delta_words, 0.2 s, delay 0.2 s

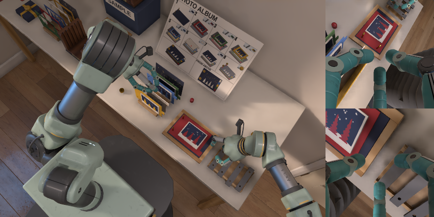R 242 937 262, -34 92 19, 72 38 -57, 44, tips 0 -30 147, 26 15 147, -26 15 147. L -17 767 442, 66 67 -34, 26 -63 -73, 19, tips 0 18 147, 15 -9 147, -15 -9 147. Base. Camera 1802, 2 91 42, 100 -2 0

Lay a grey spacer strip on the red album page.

R right 6 down 2 near 17 tipnear 9 cw 2 tipright 15 close 1t500500500i501500500m500500500 L right 0 open 1t500500500i500500500m500500500 B500500500
